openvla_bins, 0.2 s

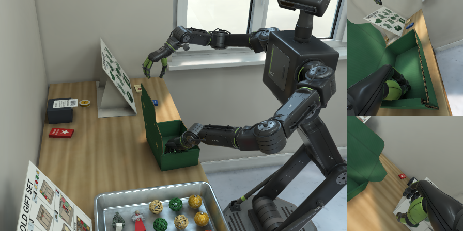R -87 -186 1811, -18 89 42, -90 3 -44, 46, tips 15 16 125, 21 77 125, 4 77 125, -13 78 122, -27 80 109. L 17 179 1623, -6 84 55, 63 46 -63, 0, tips 15 -51 121, 22 -46 124, 7 -50 124, -13 -50 121, -28 -53 110. Base. Camera 1791, 2 -86 -51

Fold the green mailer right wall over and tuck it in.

128 128 128 128 128 128 123 128 128 128 128 128 128 128 128 128 128 128 128 128 128 128 129 129 127 128 128 128 0 128 128 128 128 128 128 128 128 128 128 128 128 128 128 128 128 128 128
